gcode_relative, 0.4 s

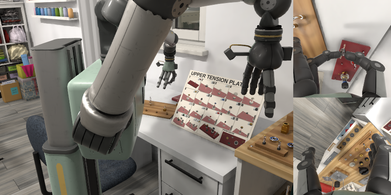R 467 -131 376, 0 0 -100, 0 100 0, 126, tips 0 -75 145, 23 74 147, 0 74 147, -23 74 147. L 206 812 114, 0 0 -100, 54 84 0, 7, tips 0 15 129, 23 -94 137, 0 -10 131, -23 -91 138. Base. Camera 260 -788 629, -12 93 -35, 99 11 -4

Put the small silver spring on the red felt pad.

T2 G91 G1 X79.3 Y-2.4 Z-4.4 A0.1 B0.0 C10.4 S0.0
